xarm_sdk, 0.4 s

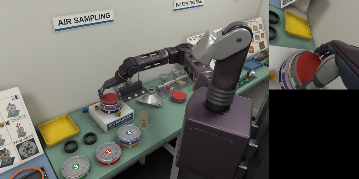R 531 -193 910, 5 -2 -100, 90 43 4, 81, tips 12 -9 103, 18 85 105, 3 86 105, -10 82 102, -24 80 90. Base. Camera 47 478 1487, 39 -75 -54, -88 -47 1
arm.set_servo_cartesian([531.0, -192.8, 910.5, 178.0, 1.9, 115.5])
arm.set_gripper_position(850)
arm.move_thumb(12.3, -9.4, 103.1)
arm.move_index(17.6, 84.8, 104.6)
arm.move_middle(3.2, 85.8, 105.4)
arm.move_ring(-10.3, 82.3, 102.2)
arm.move_little(-23.6, 80.0, 89.9)
base.move(0.0, 0.0, 0.0)

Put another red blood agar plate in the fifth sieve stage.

arm.set_servo_cartesian([530.9, -192.5, 902.0, 178.0, 2.1, 115.5])
arm.set_gripper_position(706)
arm.move_thumb(12.9, -1.6, 105.0)
arm.move_index(17.6, 80.7, 105.6)
arm.move_middle(3.4, 81.8, 106.1)
arm.move_ring(-9.6, 80.7, 102.4)
arm.move_little(-23.6, 80.0, 90.0)
